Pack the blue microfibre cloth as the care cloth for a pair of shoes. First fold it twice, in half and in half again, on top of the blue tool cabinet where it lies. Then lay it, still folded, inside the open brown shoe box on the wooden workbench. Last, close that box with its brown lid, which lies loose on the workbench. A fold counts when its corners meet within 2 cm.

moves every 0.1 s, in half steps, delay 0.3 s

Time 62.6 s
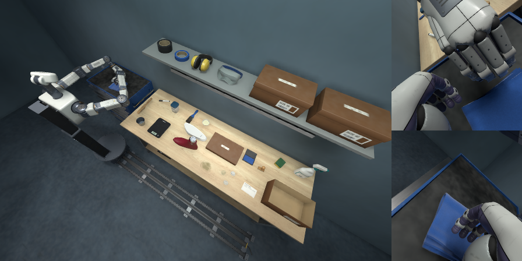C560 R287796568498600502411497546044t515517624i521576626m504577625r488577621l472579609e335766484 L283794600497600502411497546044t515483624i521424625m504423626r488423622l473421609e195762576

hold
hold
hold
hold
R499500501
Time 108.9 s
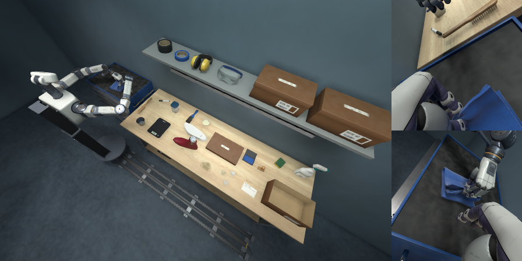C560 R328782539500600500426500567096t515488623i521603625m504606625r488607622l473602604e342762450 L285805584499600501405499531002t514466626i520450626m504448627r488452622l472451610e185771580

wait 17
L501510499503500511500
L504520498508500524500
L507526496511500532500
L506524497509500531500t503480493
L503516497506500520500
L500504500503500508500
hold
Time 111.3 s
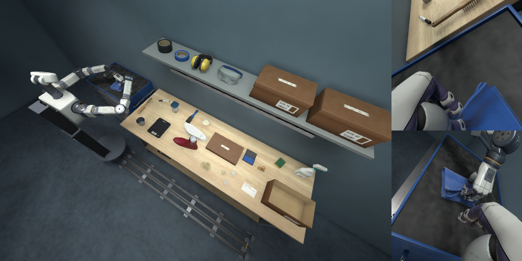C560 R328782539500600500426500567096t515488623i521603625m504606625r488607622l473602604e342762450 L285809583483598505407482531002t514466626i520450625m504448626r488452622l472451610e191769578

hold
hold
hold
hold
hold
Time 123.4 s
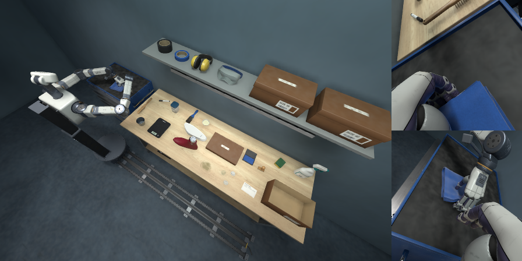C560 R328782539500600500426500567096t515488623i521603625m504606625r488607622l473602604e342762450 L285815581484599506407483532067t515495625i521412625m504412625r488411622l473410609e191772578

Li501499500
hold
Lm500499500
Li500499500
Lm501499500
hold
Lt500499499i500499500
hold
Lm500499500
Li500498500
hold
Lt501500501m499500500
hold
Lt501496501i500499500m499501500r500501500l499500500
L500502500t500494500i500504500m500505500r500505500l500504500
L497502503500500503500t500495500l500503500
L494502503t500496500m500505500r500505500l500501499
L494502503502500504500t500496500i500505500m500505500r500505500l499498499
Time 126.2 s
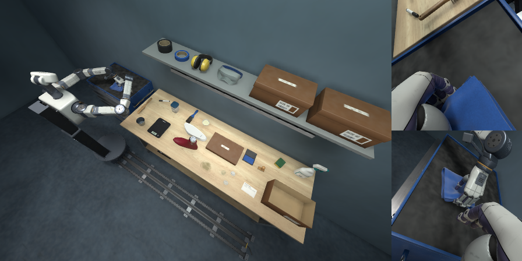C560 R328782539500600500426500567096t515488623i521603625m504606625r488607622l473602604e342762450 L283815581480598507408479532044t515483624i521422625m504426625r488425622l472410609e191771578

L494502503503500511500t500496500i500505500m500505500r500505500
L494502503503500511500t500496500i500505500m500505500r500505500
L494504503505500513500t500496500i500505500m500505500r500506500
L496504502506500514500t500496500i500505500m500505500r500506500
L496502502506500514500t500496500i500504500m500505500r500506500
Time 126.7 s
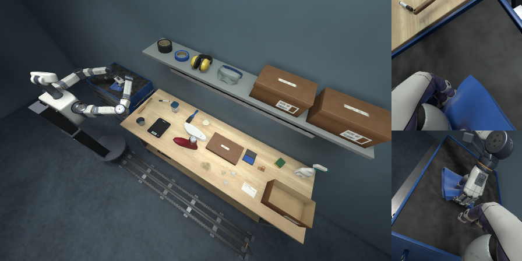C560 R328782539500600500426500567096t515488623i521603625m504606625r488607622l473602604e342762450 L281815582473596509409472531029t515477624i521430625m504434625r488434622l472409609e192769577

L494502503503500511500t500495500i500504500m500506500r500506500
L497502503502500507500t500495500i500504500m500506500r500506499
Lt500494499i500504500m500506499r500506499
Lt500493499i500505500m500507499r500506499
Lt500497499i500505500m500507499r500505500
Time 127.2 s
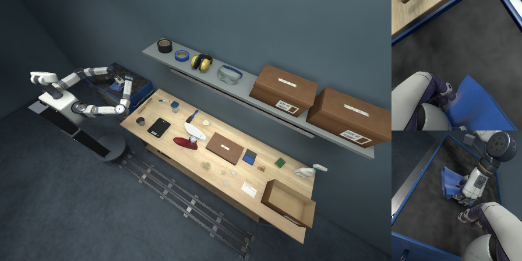C560 R329782539500600500426500567096t515488623i521603625m504606625r488607622l473602604e342762450 L279815582463592513413461530018t515473625i521438625m504441626r488442622l472409609e197767575

Li500506500m500507499r500505500
Li500506500m500508499r500505500
Lt501496499i500507499r500505499
Li500507499
L497494500i500507498m501503498
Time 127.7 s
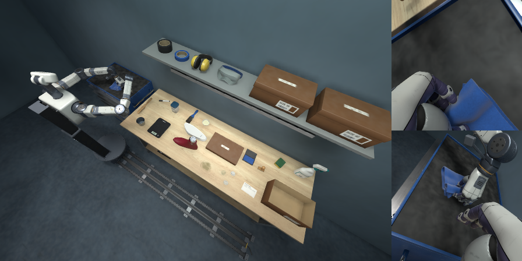C560 R328782539500600500426500567096t515488623i521603625m504606625r488607622l473602604e342762450 L279815583462591513414460530014t514474625i521443626m503447627r488448622l472409609e197767575

L496482502i500504499m501504498
Re500502500 L494462503501500501500t502486497i499505498m501505497r500501500e496472502
L490444504502500504500t502479495i499507497m501507497l500501500
L489448503t503476494i499510496m501508496
L493472502t503477494
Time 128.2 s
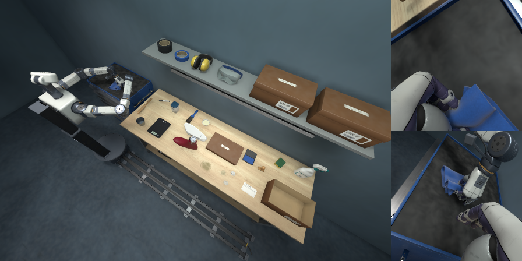C560 R328782539500600500426500567096t515488623i521603625m504606625r488607622l473602604e342762450 L279814583462591513414460530013t514478625i521449626m504450627r487452622l472409609e197766575

Ll500502500
hold
hold
Ll500502500
hold
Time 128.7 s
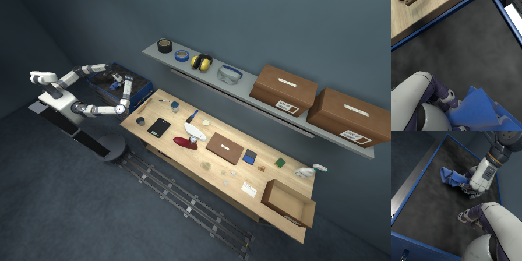C560 R328782539500600500426500567096t515488623i521603625m504606625r488607622l473602604e342762450 L277805583460591514414458530009t514475625i522450625m504451627r487452622l472411609e197761575

hold
L503502500t503478494l500502500
hold
L501500499
Ll500501500
Ll500501500
hold
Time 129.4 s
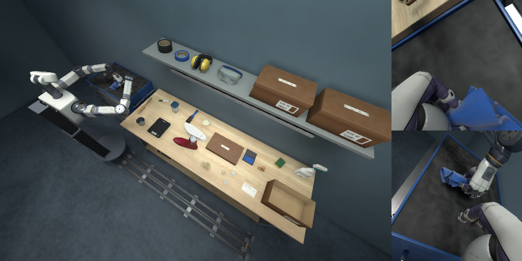C560 R328782539500600500426500567096t515488623i521603625m504606625r488607622l473602604e342762450 L277805583460591514414458530009t514475625i522450625m504451627r487452622l472416609e197761575

Lt503477494l500501500
Ll500501500
hold
Li498510496l500501500
Ll500501500
hold
Ll500502500
hold
hold
Ll500502500
hold
hold
Ll501502500
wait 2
R500496497 L499492499500502500500l500501500
R507480481500496500500 L496456496501508501500
R513460466500494500500 L493412490503514503500
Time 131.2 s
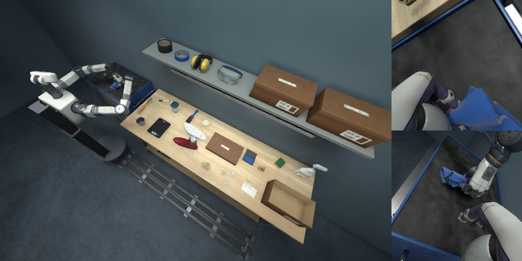C560 R328782539500600500426500567096t515488623i521603625m504606625r488607622l473602604e342762450 L277805583460591514414458530009t514474625i521449626m504450627r487452622l473423609e197761575

R517446453500492500500 L491384483503518506500l500501500
R517446447500492500500 L488384478503518506500e512432481
R517450447500492500500 L478390468503518506500l500501500
R518456449499494499500 L465402456502518504500l500501500
R519462451499496499500 L449424435500516503500t502477493
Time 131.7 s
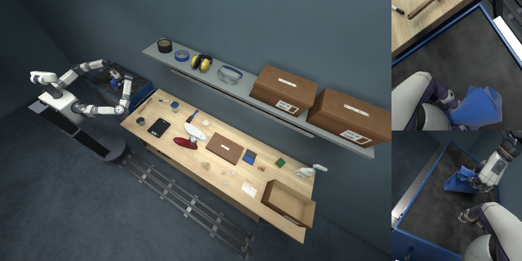C560 R331774532500600500423500564096t515488623i521603625m504606625r488607622l473602604e342761447 L275789581460590519419456538009t514474625i521449626m504450627r487452622l473424609e198754574

R516470454 L439444422500514503500l500501500e447460513
R514478456 L433458414499512501500e438456513
R516480454 L433462411499510501500l500501500e442456509
R516482454 L431466410499510501500i499511496l500501500e442454503
R516482457 L436468414499510501500e449456499
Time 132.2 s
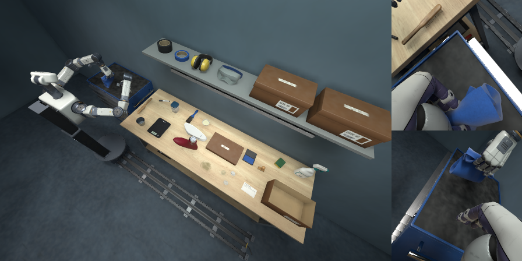C560 R335765520501600500420500561096t515488623i521603625m504606625r488607622l473602604e342759442 L264768567461588526426453548009t515474625i521449626m504450627r487452622l472426609e192742574

R509488473 L456480445l500501500
L482492478l500501500
L500500500
Ll500501500
hold
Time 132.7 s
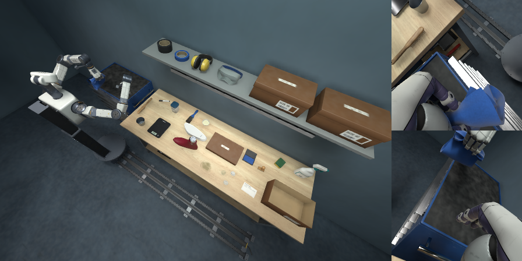C560 R338761510501600500420500561096t515488623i521603625m504606625r488607622l473602604e341759436 L250761549463588529430453553009t516474625i521450626m504450627r487452622l472427609e180731575

Ll500501500
Lt501476493
R500500497 L500500497l500501500
Li499511496
Ll500501500
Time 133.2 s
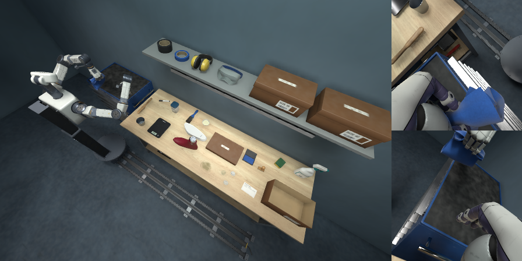C560 R338761511500600500420500560096t515488623i521603625m504606625r488607622l473602604e341759436 L250761549463588528430453553009t516474625i521450626m504450627r487452622l472428609e180731575

L500498500
Ll500501500
hold
hold
R500494500e500488497 L500494500l500501500e500492500
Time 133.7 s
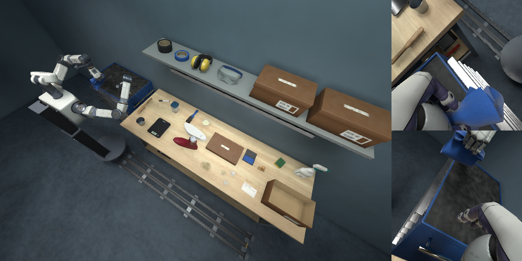C560 R338761510501600500420500560096t515488623i521603625m504606625r488607622l473602604e341759435 L250761549463588528430453553009t515474625i521450626m504450627r487452622l472429609e180731575

R500480500e500474497 L500480500e500480500
R500462500e499460499 L500462500e500462500
R499450499e500452503 L499450499l501501500e501452499
R499440499e500448506 L499440499e501446496
R500448500e500454503 L500448500e501452499
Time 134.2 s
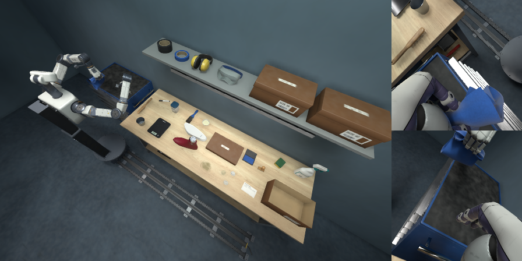C560 R339758510500600500420501561096t515488623i521603625m504606625r488607622l473602604e341756435 L250759549463588528430453553009t515474625i521450626m504450627r487452622l472430609e180729575

R500450500e500454503 L500450500e501454499
R501458501e500456500 L500458500e500456500
R500456500e500456500 L500458500e500456500
R500458500e500458500 L500458500e500458500
R500458500e500458500 L500458500e500458500
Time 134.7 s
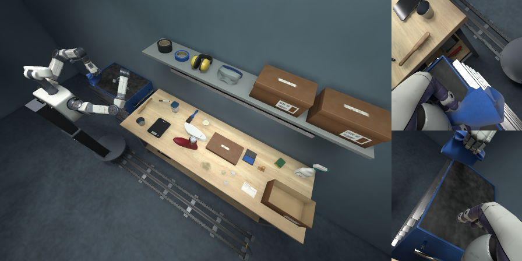C560 R338745510501600500420501560096t515488623i521603625m504606625r488607622l473602604e341745436 L250745549463588528430453553009t515474625i521450626m504450627r487452622l473431609e180717574

R500470500e500462494 L501470499e500464503
Re498476493 L501484499e499476504
hold
hold
hold
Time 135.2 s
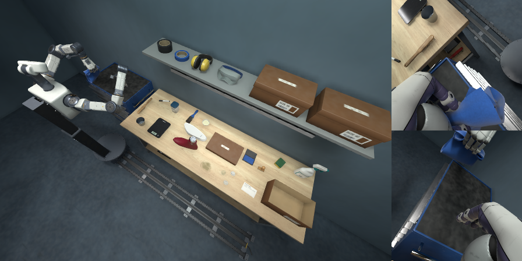C560 R338736510501600500420500561096t515488623i521603625m504606625r488607622l473602604e341734436 L250736549463588528430453553009t515474625i521450626m504450627r487452622l473431609e180707574

hold
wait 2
L500500500 B500498500
B500494500
B499489500
R504500498 B498484500
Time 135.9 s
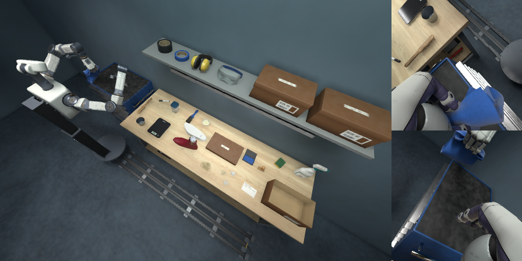C560 R338736510501600500420500561096t515488623i521603625m504606625r488607622l473602604e341733435 L250736549463588528430453553009t515474625i521450626m504450627r487452622l473431609e180706575

B498478500
B499473499
B498469499
B497465500
B497460500
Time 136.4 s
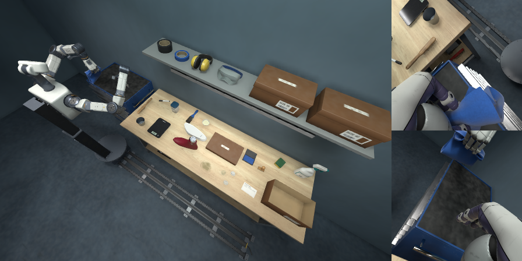C560 R343736507501600500420501560096t515488623i521603625m504606625r488607622l473602604e346733432 L255736546463588528430453553009t515474625i521450626m504450627r487452622l473431609e185706571

B497455500
B496451499
B496447499
B496443499
B495440500
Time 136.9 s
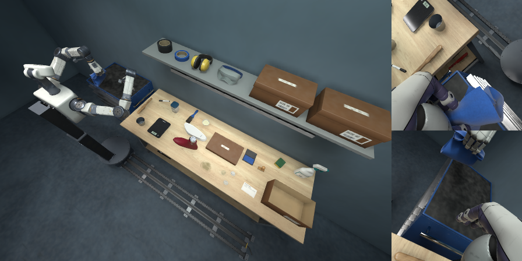C560 R360735497501600500420501561096t515488623i521603625m504606625r488607622l473602604e362733422 L272736536463589528430453554009t515474625i521450626m504450627r487452622l473431609e201706561

B495437500
B495434499
B495431499
B495428499
B495426499
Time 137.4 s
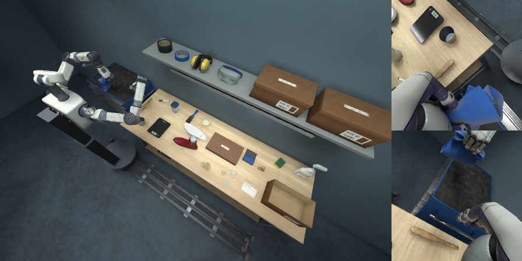C560 R385736481501600500421501561096t515488623i521603625m504606625r488607622l473602604e387733406 L297736520463588528430453554009t515474625i521450626m504450627r487452622l473431609e227706546

B494424499
B494423499
B495422499
B495421499
B494420499
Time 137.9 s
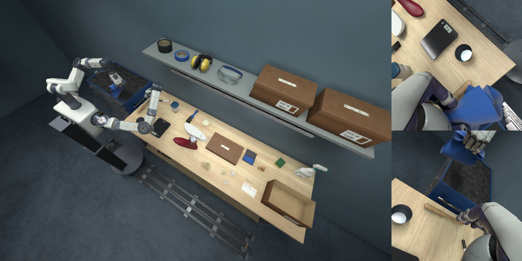C560 R414736463501600500421501561096t515488623i521603625m504606625r488607622l473602604e419733386 L326736502463588528430453554009t515474625i521450626m504450627r487452622l473431609e259706526

B494420499
B495421499
B495421500
B495422500
B495424499
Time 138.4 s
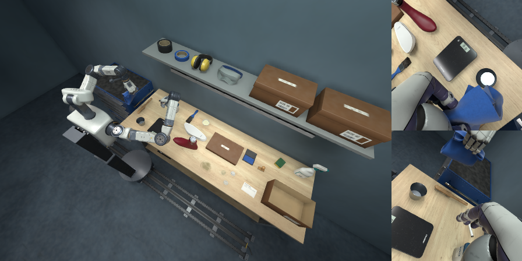C560 R448736441500600500421500561096t515488623i521603625m504606625r488607622l473602604e453733364 L361736481463588528430453554009t515474625i521450626m504450627r487452622l473431609e294706505

B495426499
B495427499
B495429499
B496431499
B496433499
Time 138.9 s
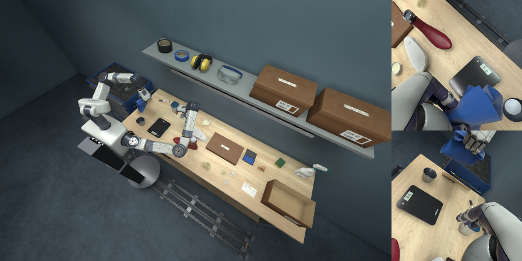C560 R486736417500600500421500562096t515488623i521603625m504606625r488607622l473602604e487733342 L398736457463588529430453554009t515474625i521450626m504450627r487452622l473431609e328706484

B496437499
B496440499
B497445500
B497448500
B497452500
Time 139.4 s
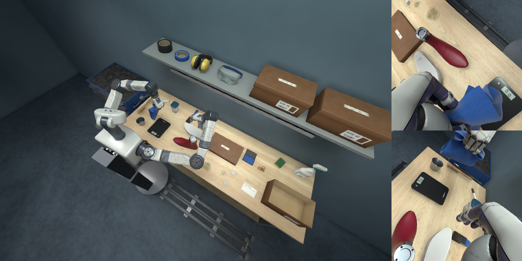C560 R516736398500600500421500562096t515488623i521603625m504606625r488607622l473602604e517733323 L429736439463588529431453555009t515474625i521450626m504450627r487452622l473431609e358706465

B497456499
B498461499
B498465499
B498470500
B498475500
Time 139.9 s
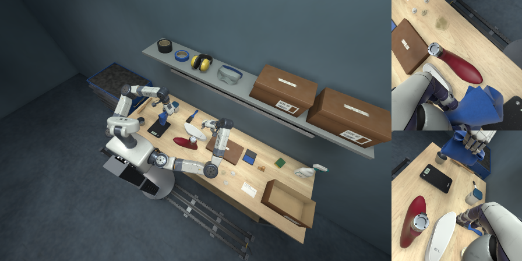C560 R538736385500600500421500562096t515488623i521603625m504606625r488607622l473602604e539733309 L451736425463588529431453555009t515474625i521450626m504450627r487452622l473431609e380706452

B499480500
B499485500
B499490500
hold
B500497500
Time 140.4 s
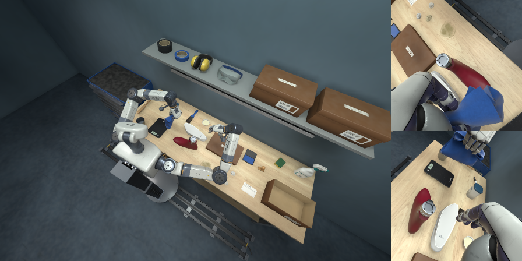C560 R551736376500600500422500562096t515488623i521603625m504606625r488607622l473602604e551733301 L464736417463588529431453555009t515474625i521450626m504450627r487452622l473431609e393706444

B500495500
B500489500
B499484499
B498478499
B498473499
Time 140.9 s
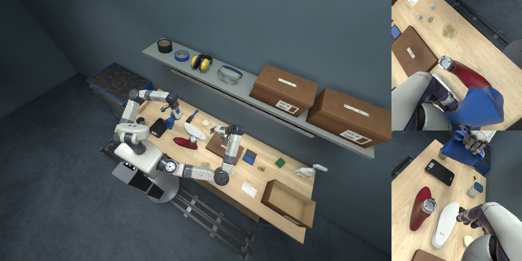C560 R553735375501600500422501562096t515488623i521603625m504606625r488607622l473602604e554733300 L466736415463588529431453555009t515474625i521450626m504450627r487452622l473431609e396706442

B499469500
B498465500
B498460499
B498455499
B497452499
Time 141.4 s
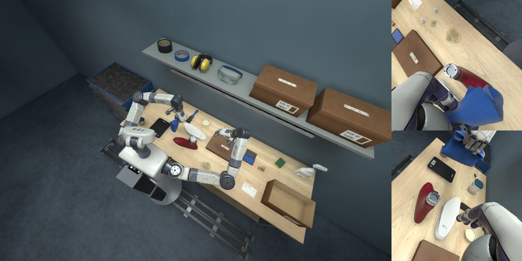C560 R562736369501600500422501562096t515488623i521603625m504606625r488607622l473602604e564733293 L475736410463588529431453555009t515474625i521450626m504450627r487452622l473431609e406706436

B497448499
B497443498
B497440498
B497437499
B497434499
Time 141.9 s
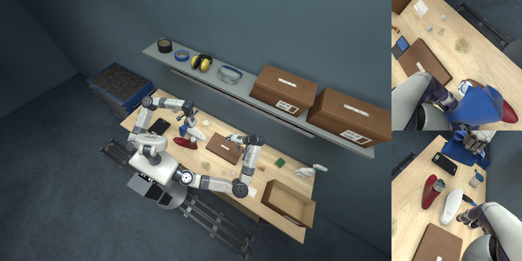C560 R583736356501600500422501562096t515488623i521603625m504606625r488607622l473602604e584733281 L496736397463588529431453555009t516474625i521450626m504450627r487452622l473431609e426706424

B496431499
B496428498
B497426498
B497425498
B496424498
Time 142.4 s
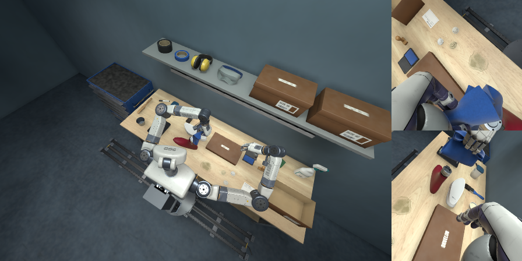C560 R611736338501600500422501563096t515488623i521603625m504606625r488607622l473602604e611733263 L524736379463588529431453556009t516474625i521450626m504450627r487452622l473431609e454706407

L499500501 B496422498
B497421499
B497421499
B497420498
B497421498
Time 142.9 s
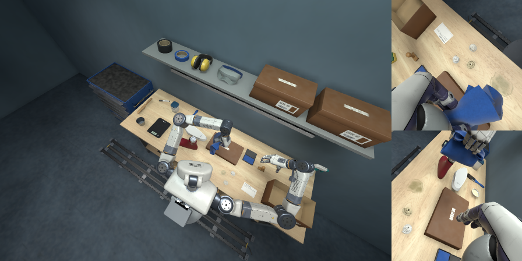C560 R644736316501600500423501563096t515488623i521603625m504606625r488607622l473602604e644733241 L558736358464588529432453556009t516474625i521450626m504450627r487452622l473431609e488706386

B497421498
B497422498
B497423498
B497424498
B498426499
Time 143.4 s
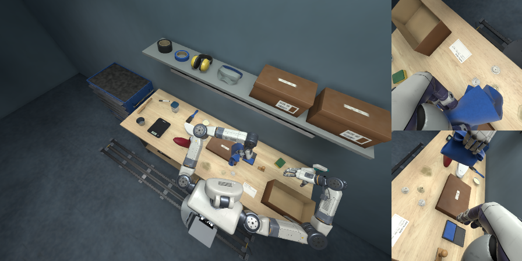C560 R680736294500600500423500564096t515488623i521603625m504606625r488607622l473602604e679733219 L593736337464588530432453556009t516474625i521450626m504450627r487452622l473431609e524706365

B498428499
B498430499
B498432498
B498436498
B498439498
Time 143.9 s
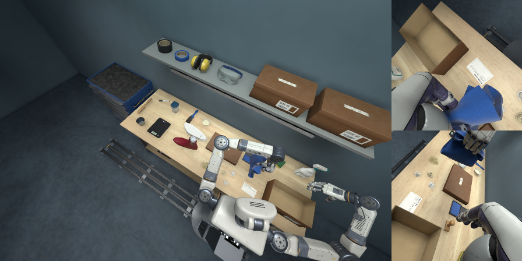C560 R713736273500600500423500564096t515488623i521603625m504606625r488607622l473602604e711733198 L627736316464588530432453557009t516474625i521450626m504450627r487452622l473431609e557706345

B499442499
B499446499
B498450499
B499454499
B500459499
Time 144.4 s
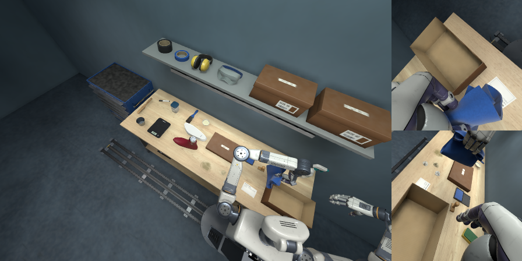C560 R741736254500600500424500565096t515488623i521603625m504606625r488607622l473602604e739733180 L655736298464588530433453557009t516474625i521450626m504451627r487452622l473431609e585706328

B499463499
B499468499
B499472499
B499477500
B500482500
